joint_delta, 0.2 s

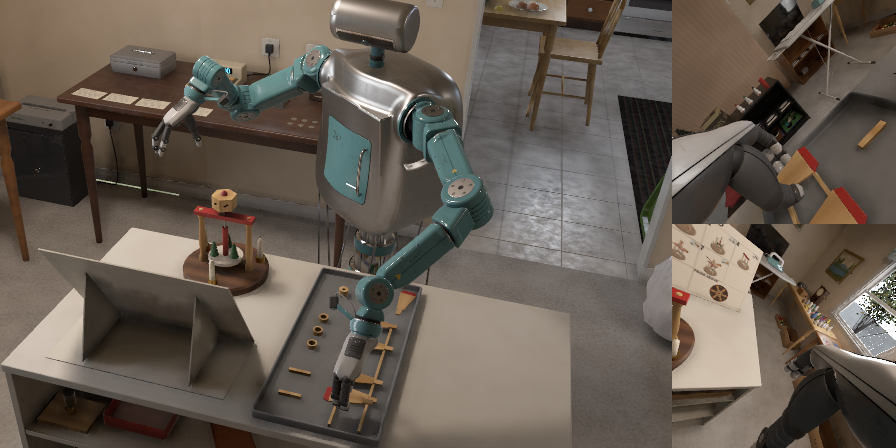R joints 42 44 -16 121 43 -102 33, 484 -295 230, 0 0 -100, 100 0 0, 96, tips 15 -12 123, 21 106 124, 4 106 125. L joints 87 69 -111 71 58 -37 65, 523 588 61, 1 0 -100, -80 -61 -1, 27, tips 15 -25 124, 21 -69 125, 4 -65 125. Torso joints 354. Base. Camera 1205 1465 1157, -50 -69 -53, -83 56 6

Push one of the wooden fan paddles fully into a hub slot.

L500500500499500500500485t501492498i500505499m500502499 B500500500
